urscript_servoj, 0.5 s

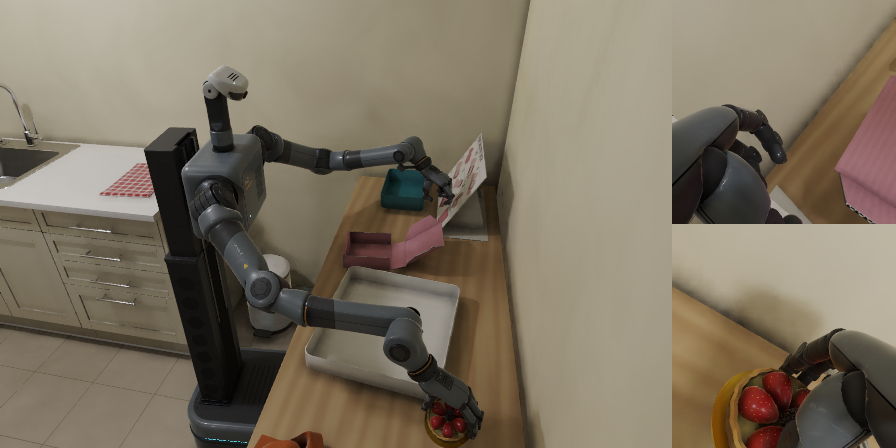R joints 41 50 -13 50 44 -55 9, 700 -580 937, 5 -2 -100, 95 -31 5, 90, tips 16 -8 123, 28 98 125, 6 100 125, -17 101 122. L joints 42 43 -22 85 57 -63 -3, 724 239 1012, 13 -7 -99, -87 47 -15, 28, tips 17 -15 108, 27 -77 109, 6 -44 75, -13 -40 67. Torso joints 683. Base. Camera 550 -1271 1851, -11 84 -53, 99 12 -3
servoj([0.7127, 0.8701, -0.2285, 0.8795, 0.7693, -0.9545, 0.1600]) # right
rq_move(15) # right
set_thumb([0.016, -0.008, 0.123]) # right
set_index([0.028, 0.098, 0.125]) # right
set_middle([0.006, 0.100, 0.125]) # right
set_ring([-0.017, 0.101, 0.122]) # right
servoj([0.7363, 0.7498, -0.3897, 1.4783, 0.9957, -1.1069, -0.0470]) # left
rq_move(179) # left
set_thumb([0.017, -0.015, 0.108]) # left
set_index([0.027, -0.077, 0.109]) # left
set_middle([0.006, -0.044, 0.075]) # left
set_ring([-0.013, -0.040, 0.067]) # left
set_torso([0.683])
set_base([0.000, 0.000, 0.0000])

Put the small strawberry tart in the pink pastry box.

servoj([0.4923, 0.9334, -0.1581, 1.3508, 0.7765, -1.1101, 0.2750]) # right
rq_move(55) # right
set_thumb([0.016, 0.000, 0.126]) # right
set_index([0.029, 0.095, 0.126]) # right
set_middle([0.005, 0.095, 0.125]) # right
set_ring([-0.018, 0.100, 0.122]) # right
servoj([0.7336, 0.7501, -0.3891, 1.4797, 0.9953, -1.1050, -0.0475]) # left
set_thumb([0.017, -0.015, 0.109]) # left
set_index([0.026, -0.077, 0.109]) # left
set_ring([-0.013, -0.040, 0.066]) # left
set_torso([0.684])
set_base([0.000, 0.000, -0.0002])
